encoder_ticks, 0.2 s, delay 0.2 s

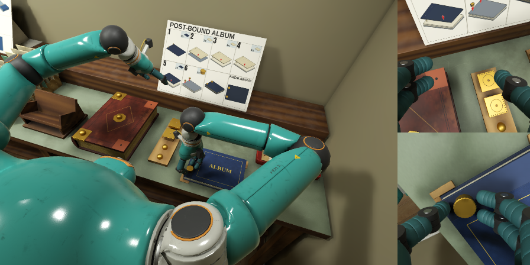R joints 85 60 -72 127 -95 86 -66, 355 -138 45, 0 -1 -100, 88 -47 1, 28, tips 0 -23 146, 12 22 147, -12 22 147. L joints 90 50 -48 108 -117 90 -36, 561 70 243, 59 -18 -79, -30 -95 0, 66, tips 0 42 145, 12 -41 147, -12 -41 146. Torso joints 467. Base. Camera -59 -245 676, 68 14 -72, 28 -96 7
3016,2727,1225,3496,965,3026,1294,28,0,-23,146,12,22,147,-12,22,147,3072,2612,1505,3274,714,3067,1640,66,0,42,145,12,-41,147,-12,-41,146,467,0,0,2048

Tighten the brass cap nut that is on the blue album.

3027,2734,1208,3493,974,3011,703,23,0,-18,146,12,18,147,-12,17,147,3070,2611,1505,3273,714,3066,1640,66,0,42,145,12,-41,147,-12,-41,146,467,0,0,2048
